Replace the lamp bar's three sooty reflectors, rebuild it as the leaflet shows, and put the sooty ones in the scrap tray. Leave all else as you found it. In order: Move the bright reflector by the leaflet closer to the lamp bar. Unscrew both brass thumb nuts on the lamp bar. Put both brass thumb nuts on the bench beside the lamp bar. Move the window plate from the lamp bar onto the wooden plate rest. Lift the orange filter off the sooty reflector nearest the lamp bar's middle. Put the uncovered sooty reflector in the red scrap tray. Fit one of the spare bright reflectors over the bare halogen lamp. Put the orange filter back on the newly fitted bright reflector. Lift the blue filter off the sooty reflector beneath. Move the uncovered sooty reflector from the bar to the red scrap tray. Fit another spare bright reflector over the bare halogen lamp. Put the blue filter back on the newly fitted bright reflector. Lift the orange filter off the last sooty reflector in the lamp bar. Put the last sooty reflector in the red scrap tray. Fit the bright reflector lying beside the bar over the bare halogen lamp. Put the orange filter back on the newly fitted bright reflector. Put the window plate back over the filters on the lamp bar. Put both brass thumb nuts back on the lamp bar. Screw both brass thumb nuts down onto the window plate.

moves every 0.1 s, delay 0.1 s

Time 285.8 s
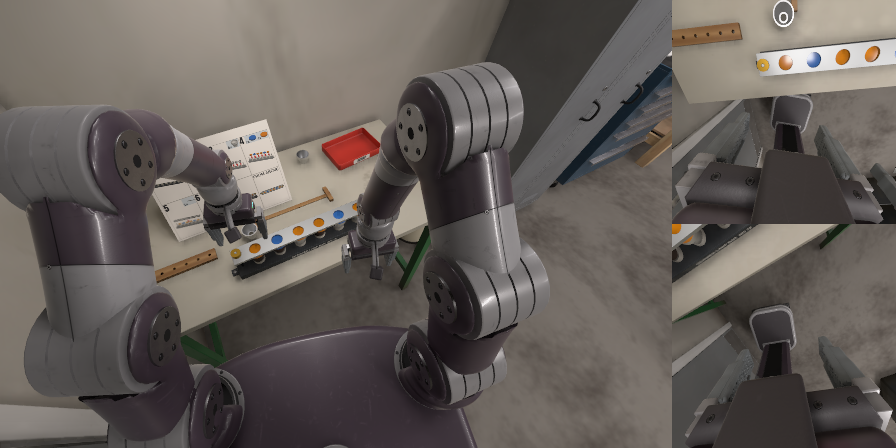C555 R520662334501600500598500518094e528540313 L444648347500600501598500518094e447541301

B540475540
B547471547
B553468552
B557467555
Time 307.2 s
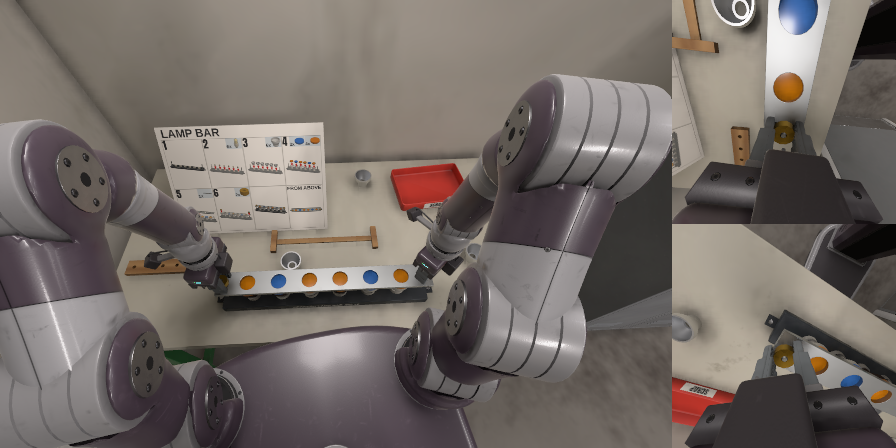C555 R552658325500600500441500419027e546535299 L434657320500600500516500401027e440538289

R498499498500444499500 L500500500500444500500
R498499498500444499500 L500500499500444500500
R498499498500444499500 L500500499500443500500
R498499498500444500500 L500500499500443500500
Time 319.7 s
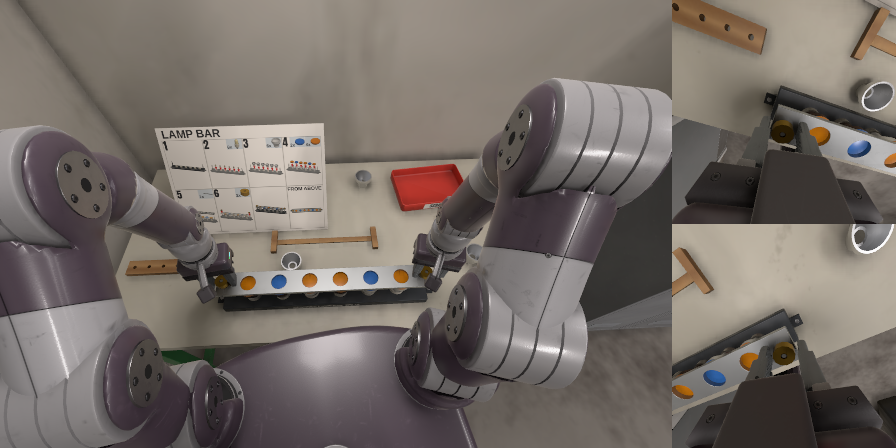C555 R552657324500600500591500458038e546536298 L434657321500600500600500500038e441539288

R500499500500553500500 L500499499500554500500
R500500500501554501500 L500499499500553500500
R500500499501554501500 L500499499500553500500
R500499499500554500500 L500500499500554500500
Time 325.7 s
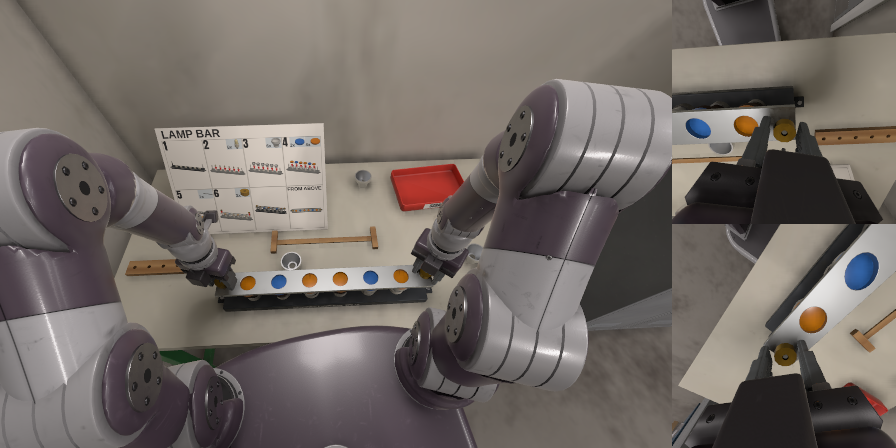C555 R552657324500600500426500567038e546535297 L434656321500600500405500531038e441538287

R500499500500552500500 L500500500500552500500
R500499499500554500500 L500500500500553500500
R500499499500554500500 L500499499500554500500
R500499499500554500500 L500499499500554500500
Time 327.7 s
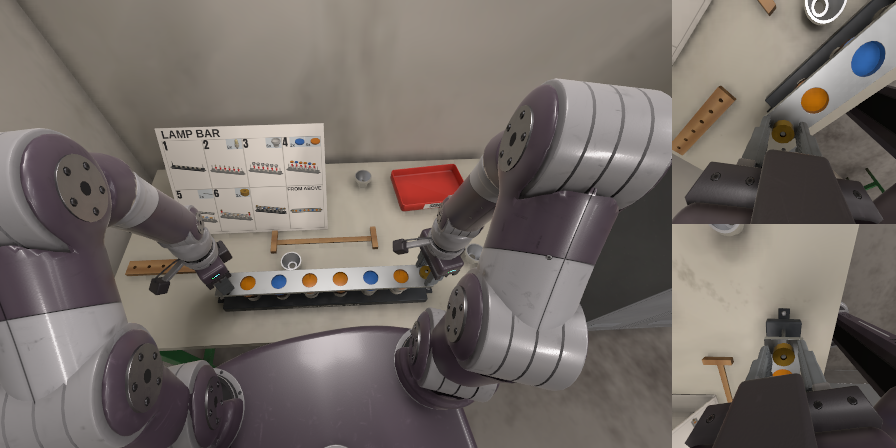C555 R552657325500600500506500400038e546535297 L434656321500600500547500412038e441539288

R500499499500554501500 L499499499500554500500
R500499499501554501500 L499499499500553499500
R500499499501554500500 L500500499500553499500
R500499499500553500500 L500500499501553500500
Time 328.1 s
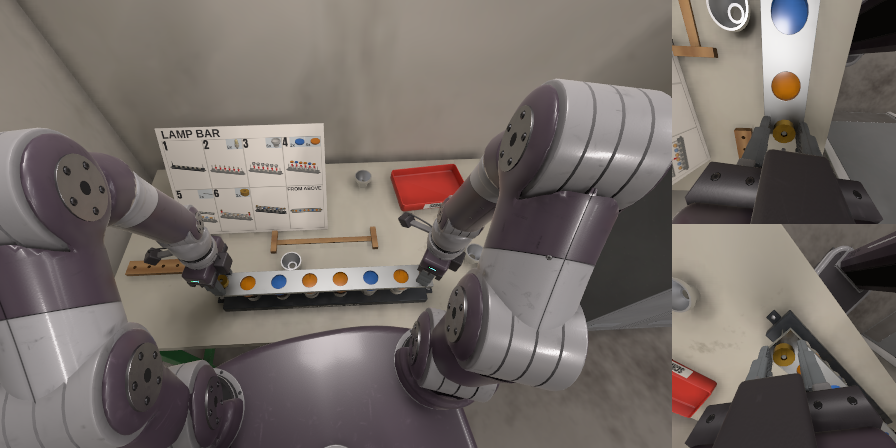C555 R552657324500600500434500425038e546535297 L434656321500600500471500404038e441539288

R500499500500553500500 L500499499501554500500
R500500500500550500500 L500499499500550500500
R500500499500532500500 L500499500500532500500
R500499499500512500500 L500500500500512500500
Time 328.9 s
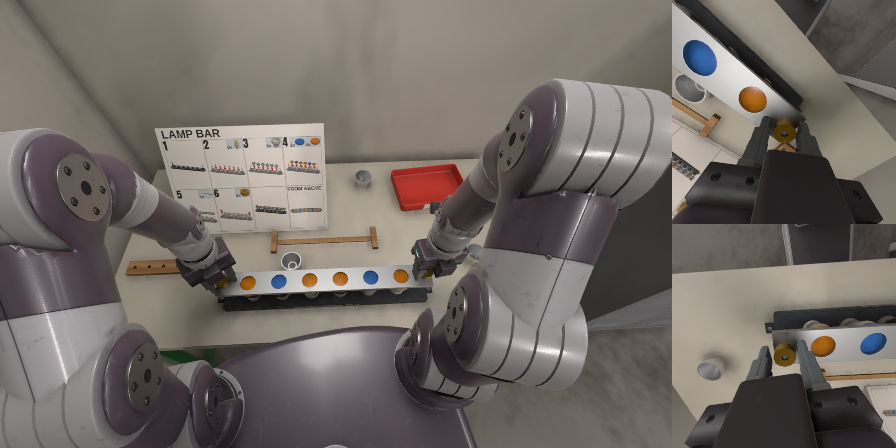C555 R552657324500600500401500483028e546535297 L434656321499600500417499444029e441539288

hold
hold
R500499500500496500500 L501499500501496500500
R500499500500478500500 L501499500501478500500
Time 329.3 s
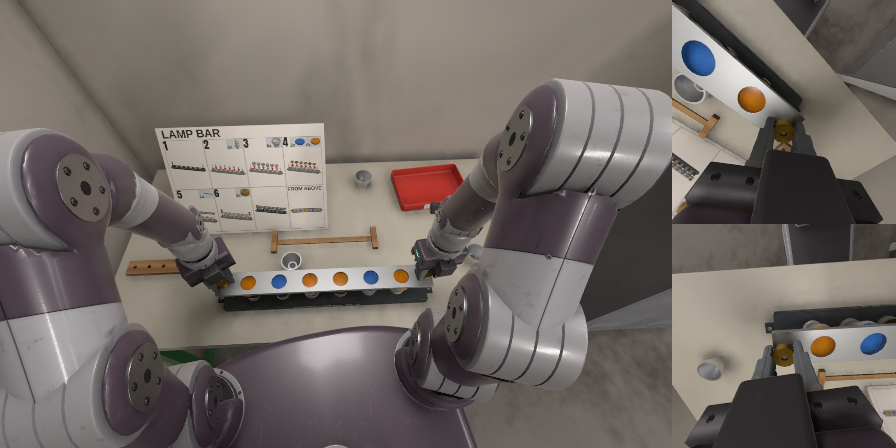C555 R552657324500600500402500482027e546535297 L434656320499600500418499442027e441539288

R500499500500458500500 L501499500500458500500
R500499500500448500500 L501499500500448500500
R500499499500446500500 L501499500500446500500
R499499499500446500500 L501499500500445500500
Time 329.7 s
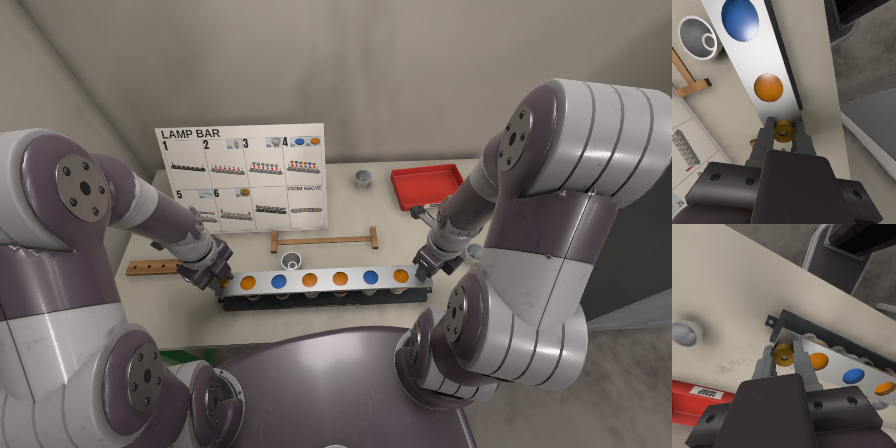C555 R552657325500600500428500431027e546535297 L434656321500600500463500407027e441539288

R499499499500446500500 L501499500500445500500
R499499499500446500500 L501499500500446500500
R499499499500446499500 L501499500500446500500
R499499498500446499500 L501499500500445500500
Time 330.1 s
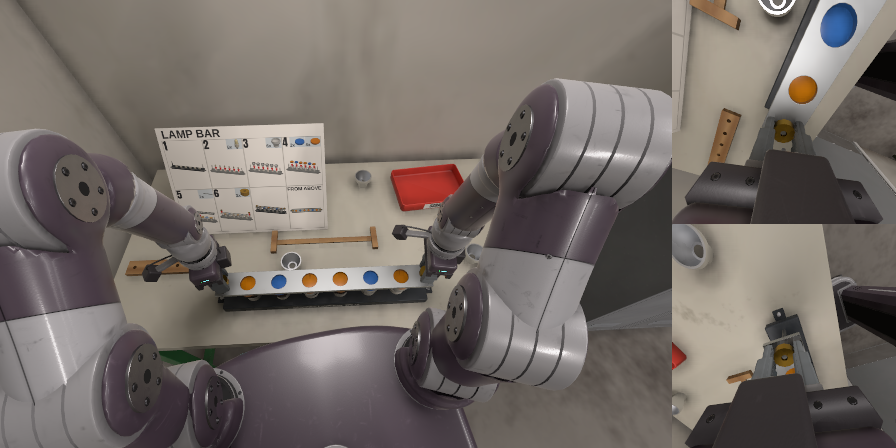C555 R552657325500600500508500400027e546535297 L434656320500600500548500412027e441539287

R499499498500446500500 L501499500500445501500
R499499498500446500500 L501499500500445501500
R499499498500446500500 L501499500500445500500
R499499497500446500500 L501499500500446500500
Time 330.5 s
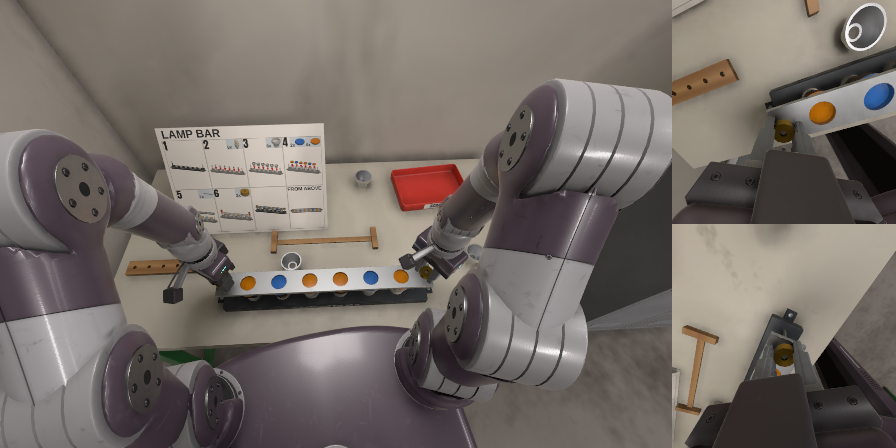C555 R552657325500600500576500435027e546535297 L434656320500600500596500472027e441539287

R499499497500445499500 L501499500500446500500
R500499497500445499500 L501499500500445500500
R500499497500446499500 L501499500500445500500
R500499497500446499500 L501499500500445501500
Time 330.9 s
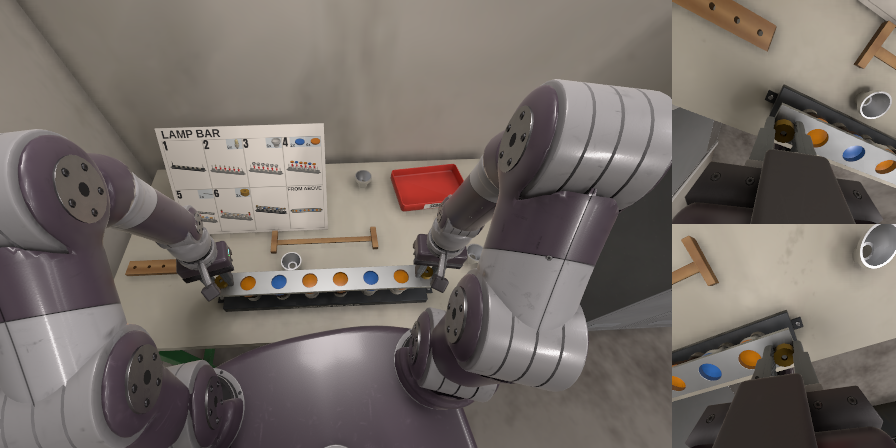C555 R552657325500600500600500508027e546535297 L434656320500600500588500548027e441538287

R500499497500446499500 L501499500500445501500
R501499497500446499500 L501499500500446500500
R501499497500446499500 L501499500500446500500
R501499497500446499500 L501499500500445501500
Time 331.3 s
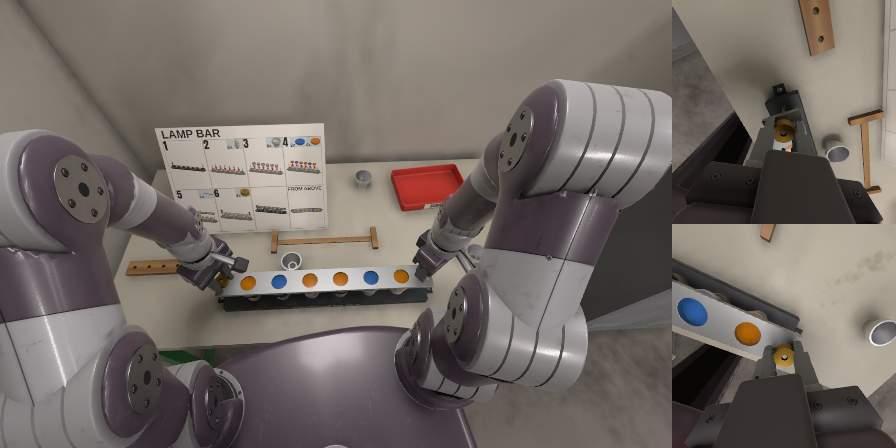C555 R552657325499600500572501569027e546535297 L434656320500600500538500593027e441538287

R501499497500446498500 L501499500500445501500
R502499498500446498500 L501499500500445501500
R502499498501446499500 L501499500500446500500
R502499498501445499500 L501499500500446500500
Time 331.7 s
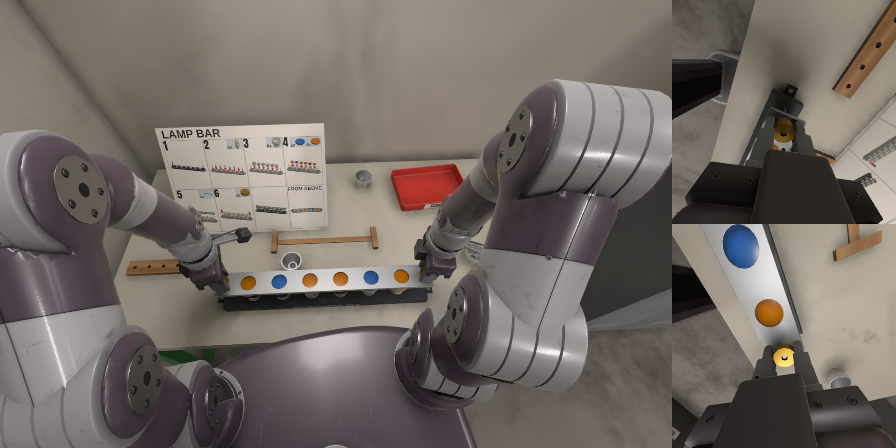C555 R552657325499600500493500600027e546535297 L434656320500600500452500588027e442538287

R502499498501445499500 L501499500500445501500
R502499499501446499500 L501499500500445500500
R502499499501450499500 L501499500500449500500
R501499499501468499500 L501499500500468500500
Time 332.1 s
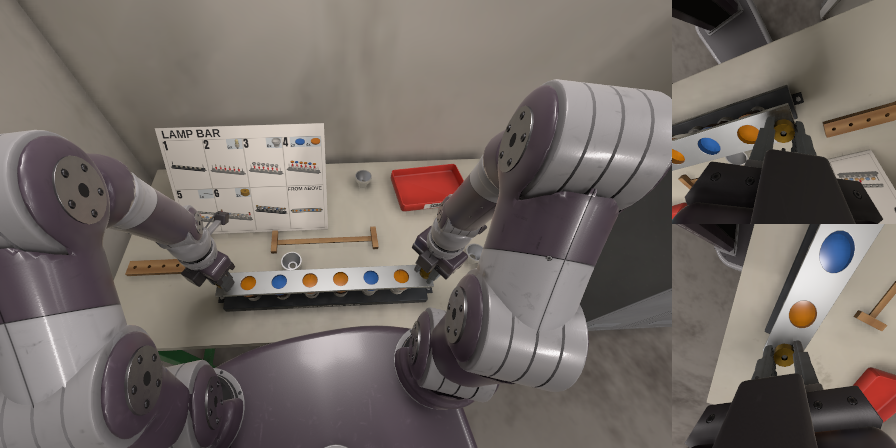C555 R552656325499600499425500567027e546535297 L434656320500600500405500530027e441538287

R501499499501487499500 L501499500500487500500
hold
hold
R501499499500500500511 L501499500500500500511
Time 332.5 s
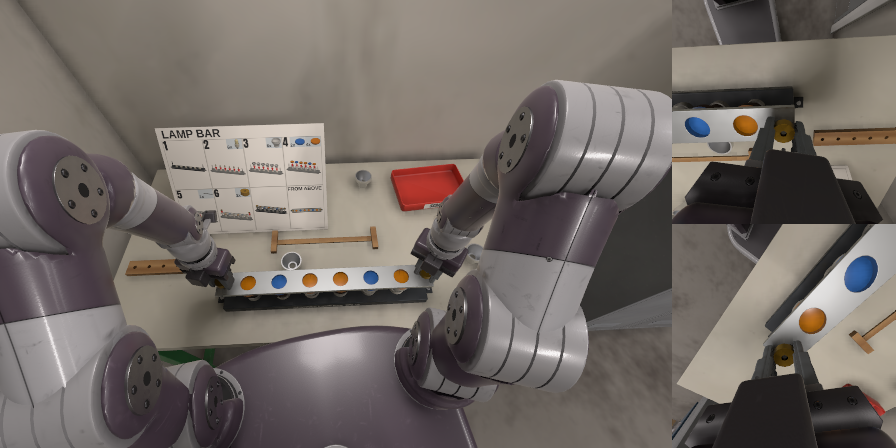C555 R552656324500600500418500558027e546535297 L434656320500600500402500519027e441538287

hold
hold
hold
R500499500501504500500 L499499499500503500500
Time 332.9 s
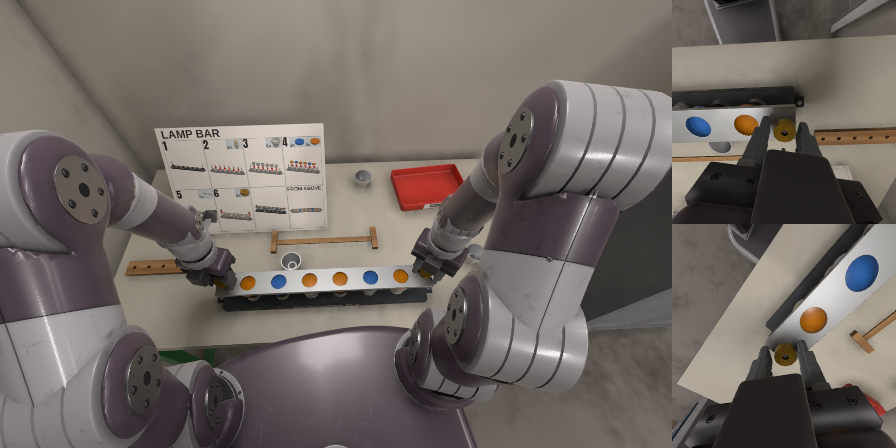C555 R552656324500600500418500558038e546535297 L434656321500600500402500519038e441538287

R500499500501522500500 L499499499500522500500
R500499499500541500500 L500499499500542500500
R500500499500551500500 L501499499500552500500
R500500499500553500500 L500500499500553500500
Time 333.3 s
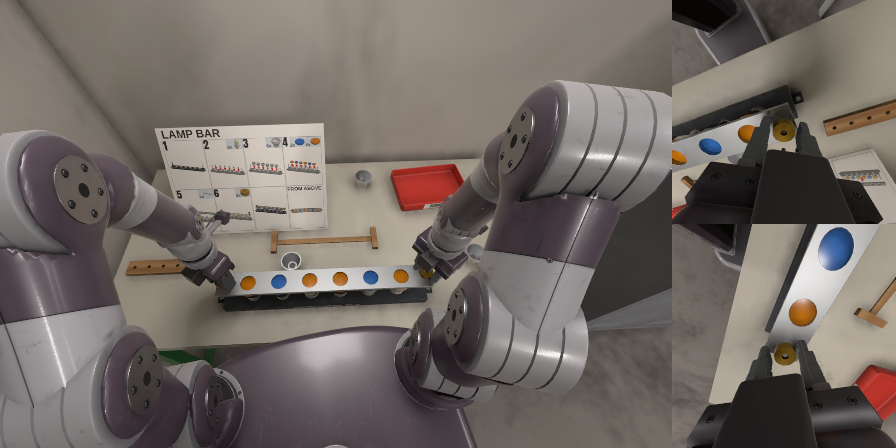C555 R552656325500600500456500590038e546535297 L434656321500600500423500564038e441538287

R500499499500554501500 L500500499500553500500
R500499499500554501500 L500499500500554500500
R500499500500554500500 L500499500500554499500
R500500500500554500500 L500499499500554499500
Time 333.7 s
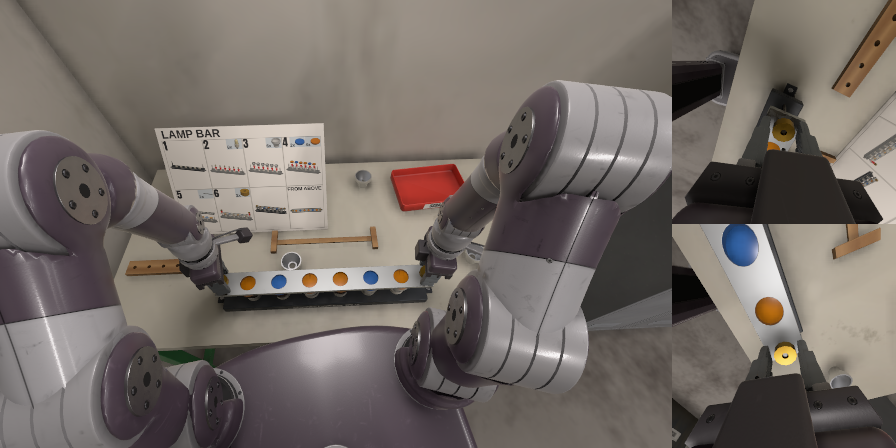C555 R552656325500600500532500595038e546535297 L434656321500600500490500600038e441538287

R499500499500554501500 L500500499500553500500
R500499499500554501500 L500500499500553500500
R500499499500554500500 L500499499500554500500
R500499499500553500500 L499499499500554500500
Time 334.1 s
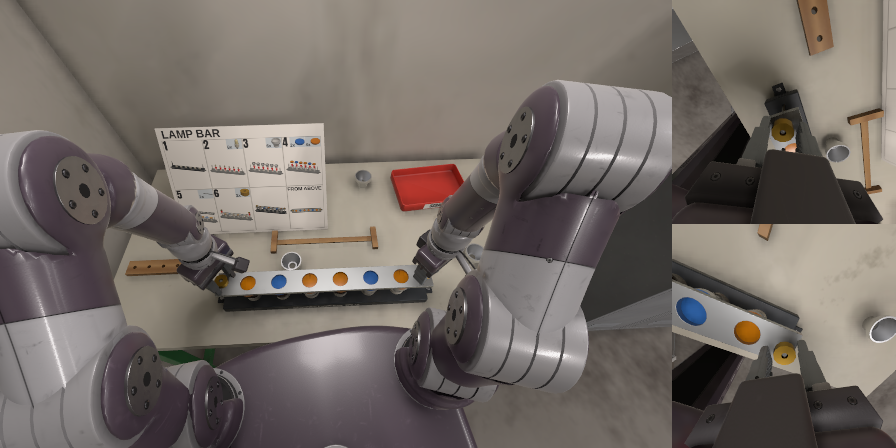C555 R552656325500600500590500544038e546535297 L434656320500600500563500577038e441538287

R500500499500553501500 L499499499500554500500
R500499500500554501500 L500500500500554500500
R500499500500554501500 L500500500500554500500
R500499499500554500500 L500500499500553500500
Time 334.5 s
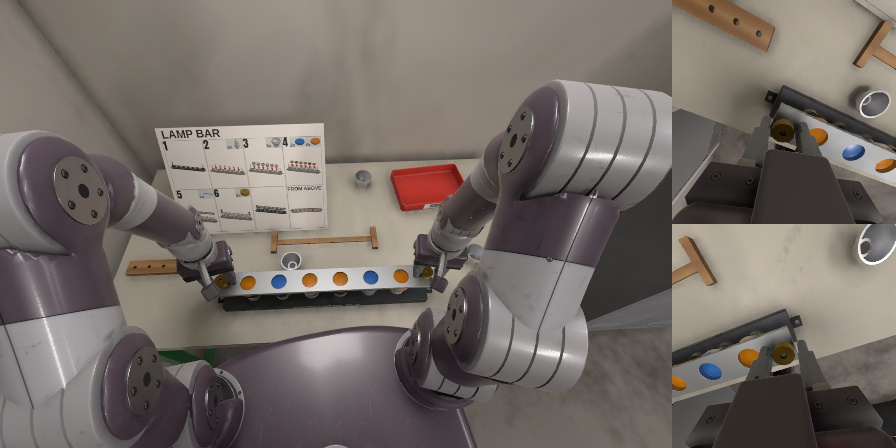C555 R552656325500600500597500477038e546535297 L434656321500600500598500519038e441538287

R500500499500554500500 L500499499500553500500
R499500499500553500500 L500499499500554500500
R499499499500553501500 L500499499500554500500
R500499499501553501500 L500499499500553500500
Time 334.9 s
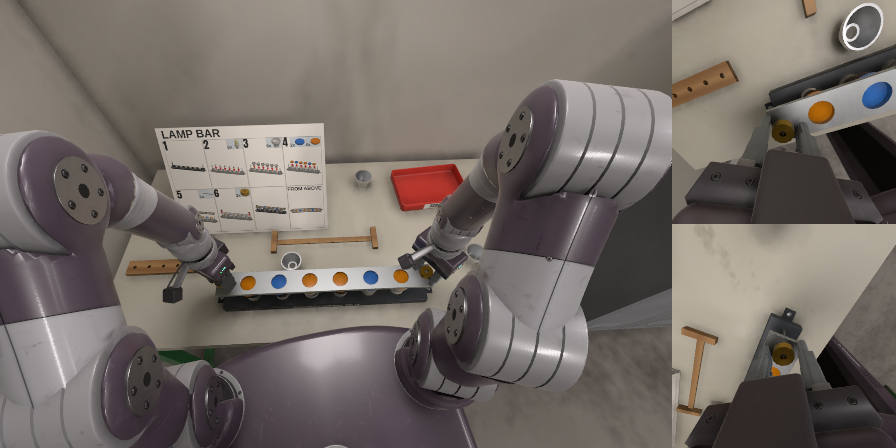C555 R552656324500600499553499415038e546535297 L434656321500600500583500444038e441538287

R500499500501554500500 L500499499500554500500
R500500499500554500500 L500500499500554500500
R500500499500554501500 L500500500500554500500
R500499499500554501500 L500500500500553500500
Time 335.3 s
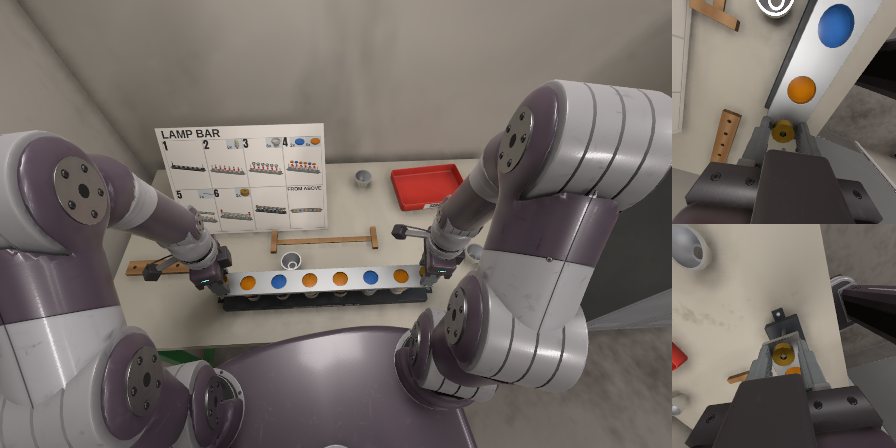C555 R552656324500600500467500406038e546535297 L434656320500600500509500400038e441539287

R500499500500553500500 L500499499500553500500
R500499500500553500500 L500499499500554500500
R500499499500553500500 L500499499500554500500
R500499499501550500500 L500499499500550499500
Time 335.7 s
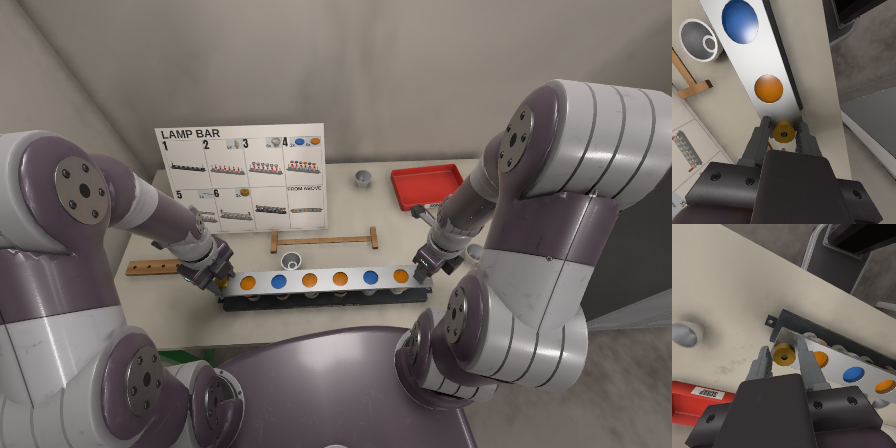C555 R552656325500600500415500447038e546535297 L434656321499600500444500417038e441538287

R500500499501532500500 L500499499500532499500
R499500499500512500500
hold
R500499500
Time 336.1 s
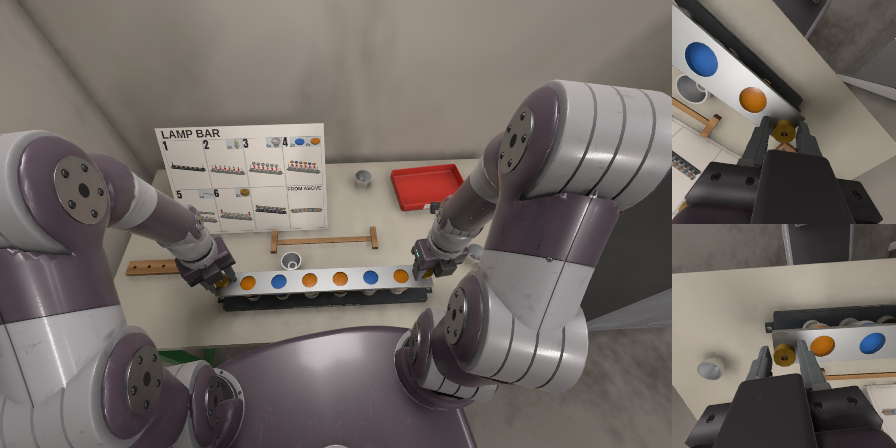C555 R552656324500600500401500483038e546535297 L434656320500600500417500444038e441538287

R500499500500500500462 L499500499500500500462
hold
hold
hold
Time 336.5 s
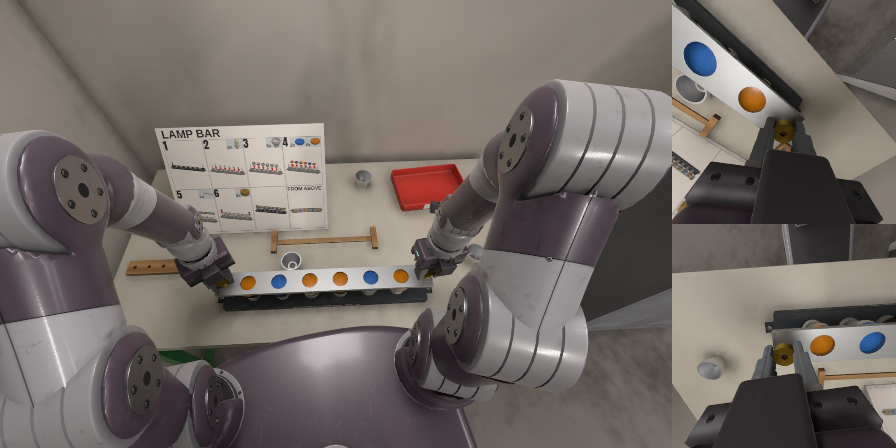C555 R552656325500600500401500483027e546535297 L434656320500600500417500444027e441538287

R500500499500496500500 L500500500501496500500
R500499499500479500500 L501499500501477500500
R500499499500461500500 L500499500500457500500
R500499499500451500500 L500499500500446500500
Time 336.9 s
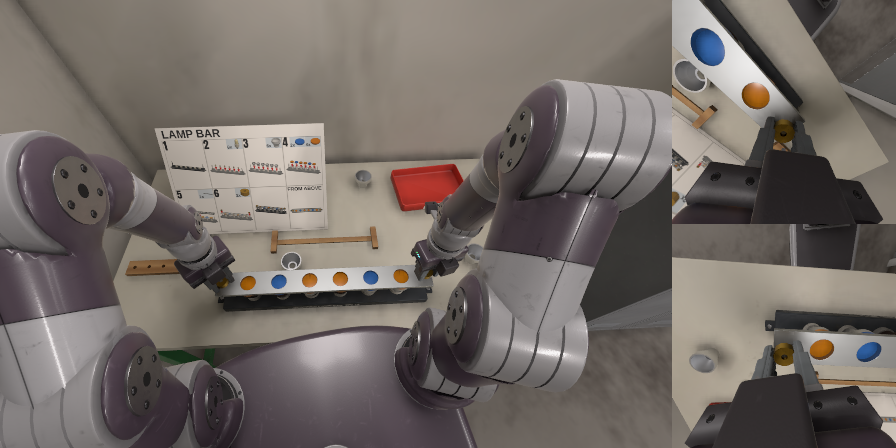C555 R552656325500600500410500456027e546535297 L434656320500600500439500421027e441538287

R500499499500449499500 L500499500500444501500
R500499499500449499500 L500499500500445501500
R500499499500449499500 L500499499500445501500
R500499499500449499500 L500499499500445500500
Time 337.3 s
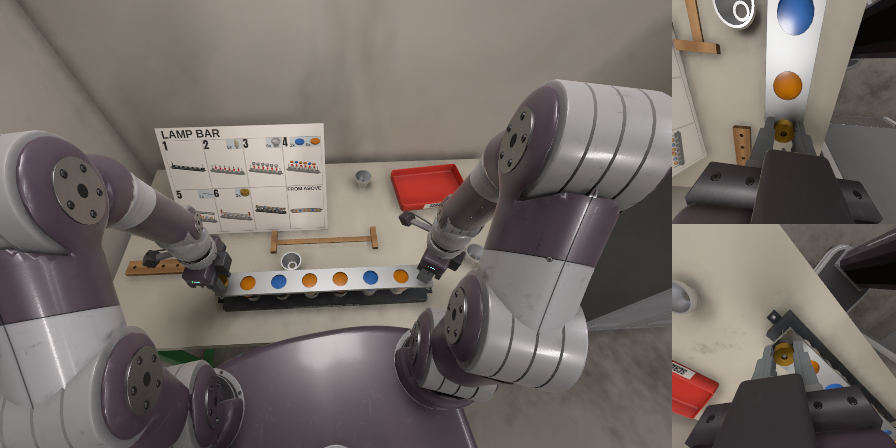C555 R552656325500600500464500407027e546535297 L434656320500600500515500401027e441538287

R500499498500449499500 L500499499500444500500
R500499498500449499500 L500499499500444500500
R500499498500449499500 L500499499500444500500
R500499498500449499500 L500499499499445500500
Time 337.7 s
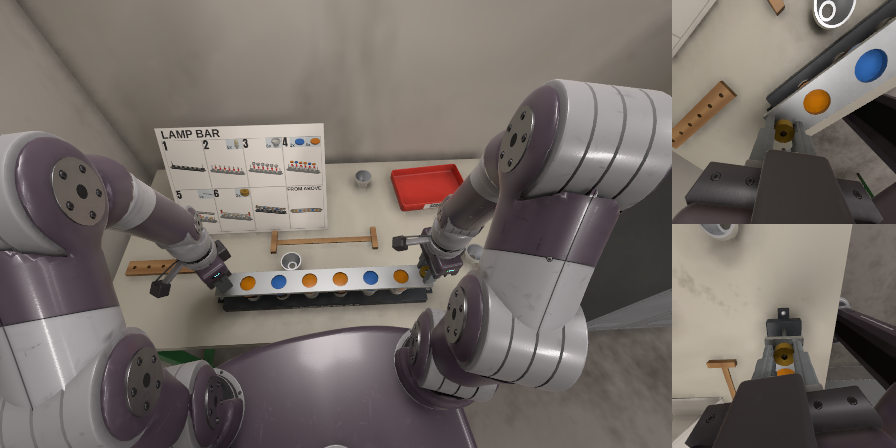C555 R552656325500600500537500407027e546535297 L434656320500600501582500443027e441538286

R500499498500449499500 L501499499499445500500
R500499498500449499500 L501499499500444500500
R500499498500449500500 L501499499500444500500
R500499498500449500500 L501499499500444500500
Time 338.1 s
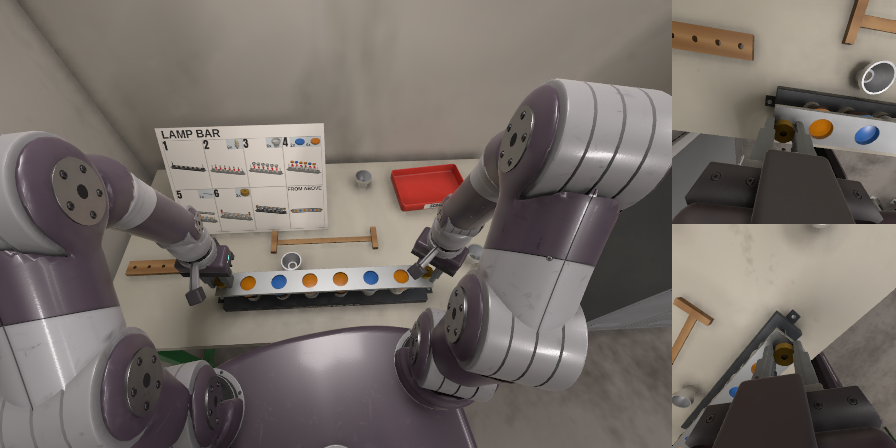C555 R552656325500600500590500457027e546535297 L434656320500600500598500520027e441538286

R500499498500448499500 L501499499500444500500
R500499498500449499500 L501499499500445500500
R500499498500449499500 L501499499500445500500
R500499498500449499500 L501499499500444500500
